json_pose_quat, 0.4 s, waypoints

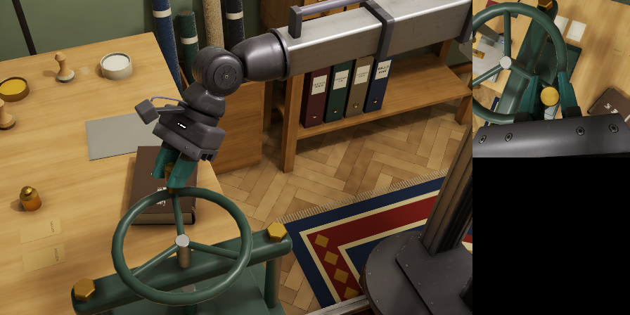R 857 99 366, 57 33 -75, 49 -87 -1, 22. Base. Camera 957 674 1024, -24 -64 -73, -94 35 0
{"arm": {"position": [0.857, 0.099, 0.366], "rotation": [0.094, -0.905, -0.238, -0.340], "gripper": 0.022}, "base": [0.000, 0.000, 0.000]}

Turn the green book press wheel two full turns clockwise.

{"arm": {"position": [0.791, 0.147, 0.365], "rotation": [0.091, -0.905, -0.243, -0.338], "gripper": 0.019}, "base": [0.000, 0.000, 0.001]}
